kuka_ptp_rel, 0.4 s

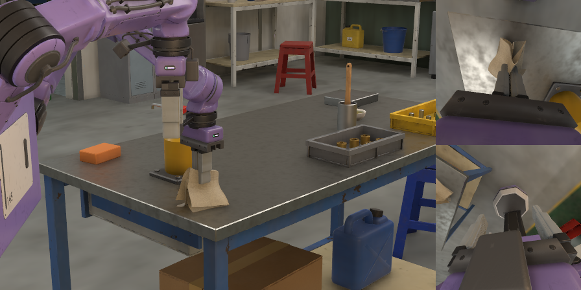R joints 145 19 67 90 105 111 -155, 421 -30 1091, 0 0 -100, 0 -100 0, 94. L joints 157 36 13 113 -28 -69 88, 461 294 886, -1 1 -100, -66 75 1, 7. Torso joints 631. Camera 504 -1269 1398, 0 96 -27, 100 0 -1

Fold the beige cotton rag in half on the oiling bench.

R: PTP_REL {A1 -0.12, A2 -0.16, A3 -0.07, A4 -0.28, A5 -0.03, A6 0.07, A7 -0.17}
L: PTP_REL {A1 -2.84, A2 2.50, A3 8.15, A4 -4.64, A5 1.45, A6 -9.31, A7 -17.12}
L: GRIP(7.2)
